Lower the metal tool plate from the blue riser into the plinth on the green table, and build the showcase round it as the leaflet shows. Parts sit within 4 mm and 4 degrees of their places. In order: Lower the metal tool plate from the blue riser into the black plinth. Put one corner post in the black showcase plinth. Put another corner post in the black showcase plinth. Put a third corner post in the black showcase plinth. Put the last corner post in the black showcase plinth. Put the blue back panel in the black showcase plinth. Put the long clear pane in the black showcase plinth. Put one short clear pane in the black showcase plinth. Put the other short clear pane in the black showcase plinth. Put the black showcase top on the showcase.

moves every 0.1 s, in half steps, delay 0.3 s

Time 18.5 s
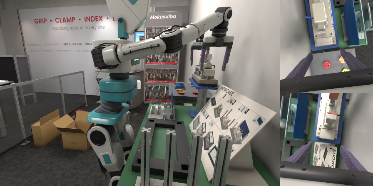C515 R599523458505597525598500482100e534489413 L616523544495597475402500518100e552488578

R504522528500500500460 L495522474500500500460
R504514521501500498460 L496514479500500500460
R503510518501500498460 L495510481500500500460
R504506509 L497506489
R501502503 L499502497500500500460
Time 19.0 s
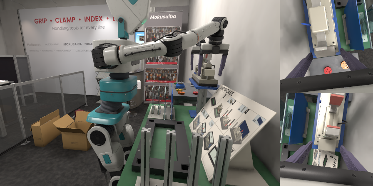C515 R601531467505597525598500482100e535492417 L614531536495597475402500519100e552492580

R500500500500500500460 L500500500500500500460
R500500500500500500460 L500500500500500500460
R500500500500500500490 L500500500500500500460
R500500500500502500490 L500500500500500500460
R500500500500502500490
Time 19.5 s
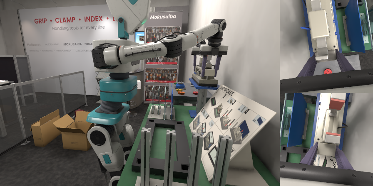C515 R601532469504597526598500482054e536492419 L614532534495597475402500519060e552492580

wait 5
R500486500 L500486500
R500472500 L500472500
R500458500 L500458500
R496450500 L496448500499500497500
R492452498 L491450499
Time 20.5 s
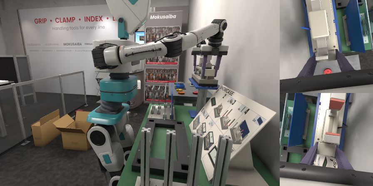C515 R602532469503597526598501482054e535491420 L614532534494597475402499519060e552492579

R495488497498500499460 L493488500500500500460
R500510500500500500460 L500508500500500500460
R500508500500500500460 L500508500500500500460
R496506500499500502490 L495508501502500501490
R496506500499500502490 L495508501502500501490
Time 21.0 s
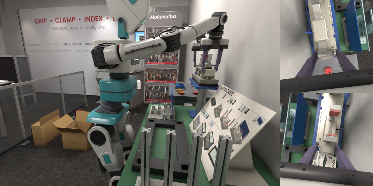C515 R602525469505596526598499482054e535487422 L614524534497596474402501518060e553489577

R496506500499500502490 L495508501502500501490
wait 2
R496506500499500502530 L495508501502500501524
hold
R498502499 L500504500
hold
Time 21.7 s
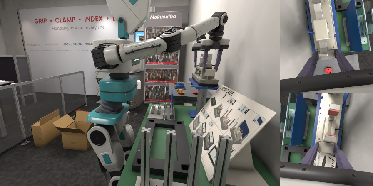C515 R601525469505596526598500482064e535487422 L614524534496597474402501519070e552489578

R500506500 L500506500
R500514500 L500514500
R502522501 L501522503501500503500
R502526501 L501528503
R500526500499500502460 L500528500499502502460
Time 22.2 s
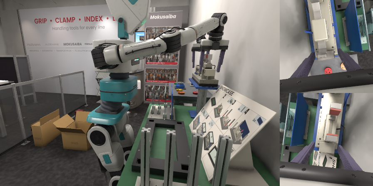C515 R601526469505597526598500482084e535488421 L614525534496597475402501518084e552490578

R501524498499502502460 L499524502500500500460
R500516500500500500460 L499516502500500500460
R500506500
R500502500500500500460
R499500502500500500460 L498500499502500501460
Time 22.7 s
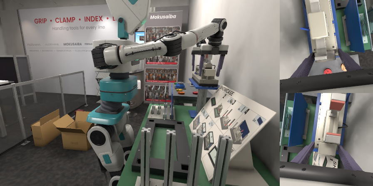C515 R601533469504597525598501481084e536492419 L614532535495597475402499519084e552493580

R497500501500502500490 L496500500502500501490
R497500501500502500490 L496500500502500501490
R497500501500502500490 L496500500501500503490
hold
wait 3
R497486501 L496484500
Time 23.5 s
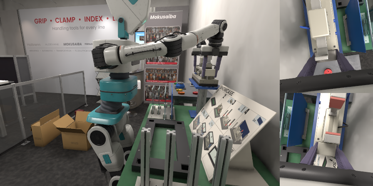C515 R602533469504597525598500482054e536492419 L614533535495597475402500518060e552493580

R497472501 L496472500
R497460501 L496458500
R496450500 L494448499
R494452499 L491460499
L493468500
hold
L497484501
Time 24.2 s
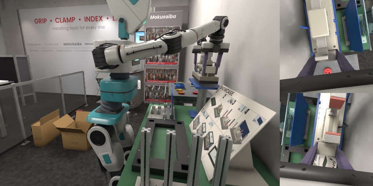C515 R601527469503597525598502482054e535488423 L614527534494597474402499519060e553490577

L494486499500500500500
hold
hold
L493486500
L488484500
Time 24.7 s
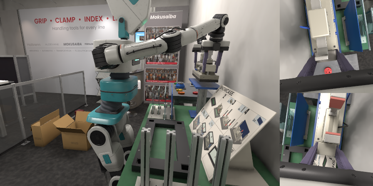C515 R602526469503597526598501482054e535487423 L614526535494597475402499519060e553489577

L487482499
hold
hold
hold
R497488498 B497500498
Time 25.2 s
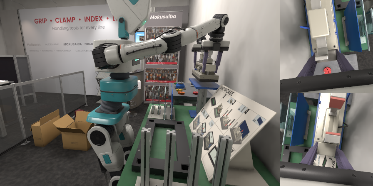C515 R602526469503597526599501483054e535487422 L614526535495597475402499518060e552489578

B486500491
B471501480
R489484496 B458501471
R489482496498506496500 B452501468
L489482498 B455501470
B467501478
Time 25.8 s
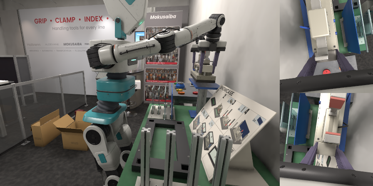C515 R590527464504597526597502478054e521487421 L606526529493597476403499523060e547489575

B485500489
R504494500
L499490502
L495488501
hold
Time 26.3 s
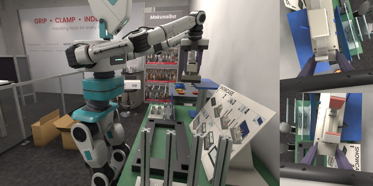C515 R573526459507597525596501471054e502487420 L593525523492597476405500530060e538489573

hold
hold
hold
R484488484498502499500 L484486488500500500500
R472488465498500499500 L469486470500498500500
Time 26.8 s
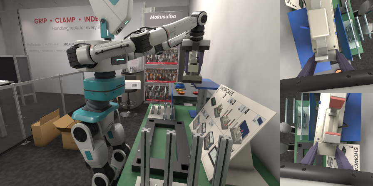C515 R574526459506597525596501471054e502488420 L594526523492597476404499530060e539489573

R459488440 L453488446
R449488425498498499500 L442488430500496500500
R444490415e463506406 L435490422500496500500
R442490414498498499500e452492409 L432488420500496500500
R440488413e446494414 L433488418
